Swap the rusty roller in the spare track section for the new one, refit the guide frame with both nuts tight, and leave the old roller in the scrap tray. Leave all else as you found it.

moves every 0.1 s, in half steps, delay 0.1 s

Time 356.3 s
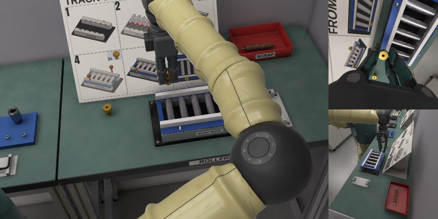C548 R493681446500600500513500401022e530622331

R559496510
R558496508
R555498508
R552502508
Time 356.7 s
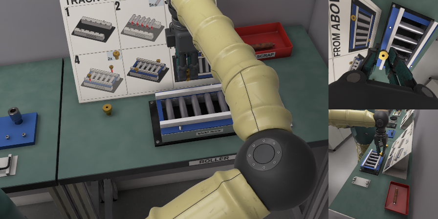C548 R506680448500600500513500401022e531624330

R551508509
R548512509
R538512505
R525510500
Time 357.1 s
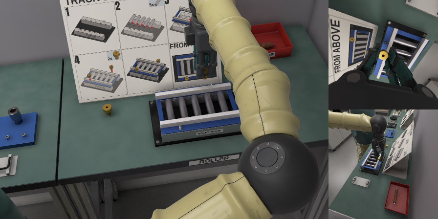C548 R517682450500600500513500401022e532627331

R511506500
hold
R499498501
hold
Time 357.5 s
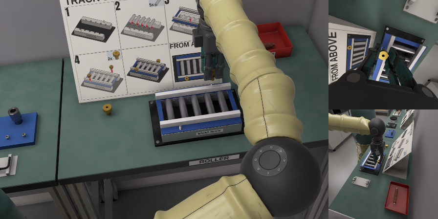C548 R520684450500600500513500401022e533628330

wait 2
R500500500
R500502500
R500504500
R499506499
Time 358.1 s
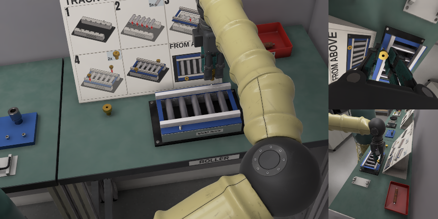C548 R520684450500600500513500401022e533628330

R499506499
R500506500
R500506500
R500506500
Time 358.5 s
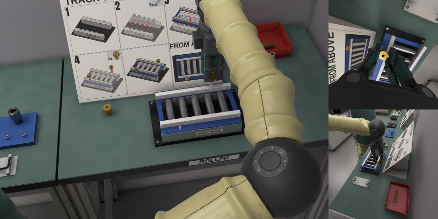C548 R520685450500600500513500401022e533629330

R500504500
R500504500
R499506499
R499506499
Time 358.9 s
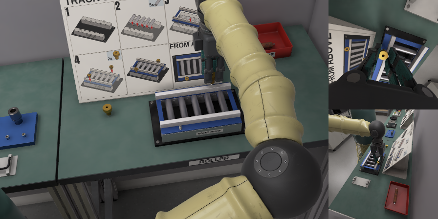C548 R520687450500600500513500401022e533629330

R500504500
R500504500
R500508500
R500510500
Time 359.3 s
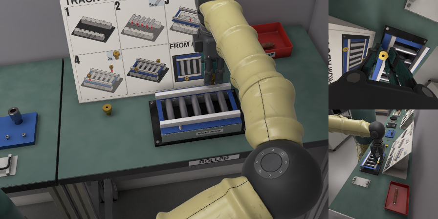C548 R519687449500600500513500401022e534629330

R501498501
hold
hold
hold
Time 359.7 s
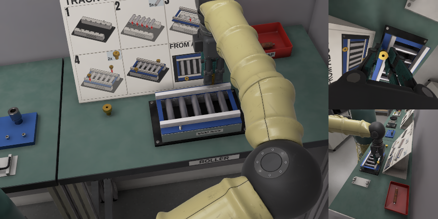C548 R520687450500600500513500401022e534629330

R500500500
hold
hold
R499500499
hold
R497502500
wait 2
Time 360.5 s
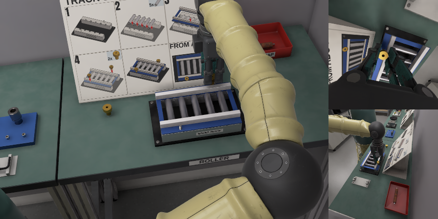C548 R519688449500600500513500401022e534629330

R500502500
R500504500
R501504499
R501504499
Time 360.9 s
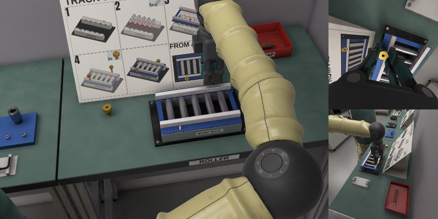C548 R519688449500600500513500401022e534630330

R501504499
R500506500
R500506500
R500506500
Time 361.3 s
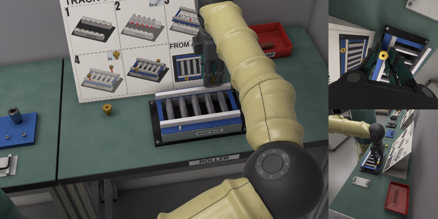C548 R519689449500600500513500401022e534630330

R499510499
R500500500
hold
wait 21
R500500497500506500500
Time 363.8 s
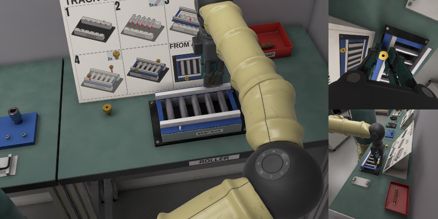C548 R519689449500600500513500401022e534630330

R500500497500518500500
R501500499500528500500
R500500500500532500500
R500500500500530500500
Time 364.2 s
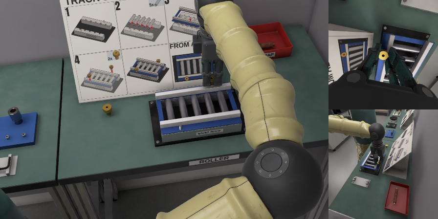C548 R519689449500600500494500400022e533629330

R500500500500530500500
R500500500500530500500
R500500500500530500500
R500500500500532500500
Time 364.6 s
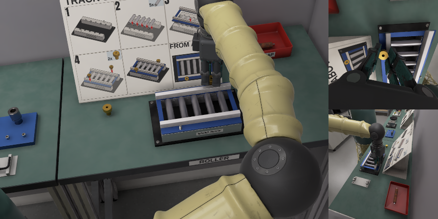C548 R519689449500600500472500404022e532627330

R500500500500532500500
R500500500500530500500
R500500500500530500500
R500500500500530500500
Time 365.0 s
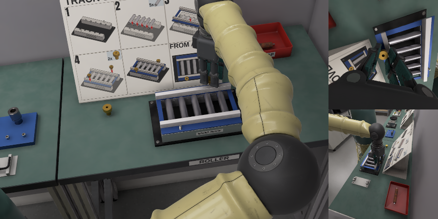C548 R519689449500600500450500413022e531625330

R500500500500530500500
R500500500500530500500
R500500500500530500500
R500500500500530500500
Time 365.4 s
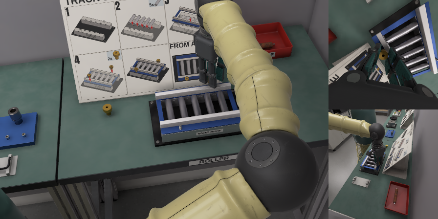C548 R519689449500600500431500427022e530623330

R500500500500530500500
R500500500500524500500
hold
hold
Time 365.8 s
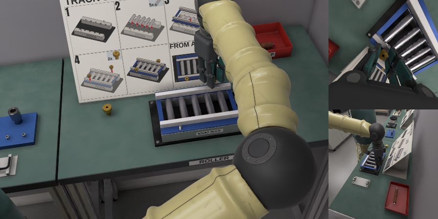C548 R519689449500600500420500440022e530621330

R500500500500504500500
R500500500500528500500
R500500500500554500500
R500500500500568500500
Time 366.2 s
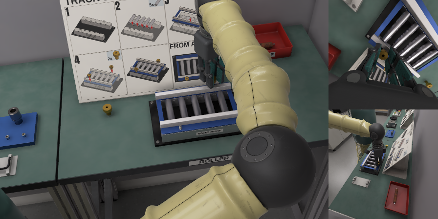C548 R519689449500600500409500458022e529619330

R500500500500570500500
R499500501500570500500
R499500501500570500500
R499500501500570500500
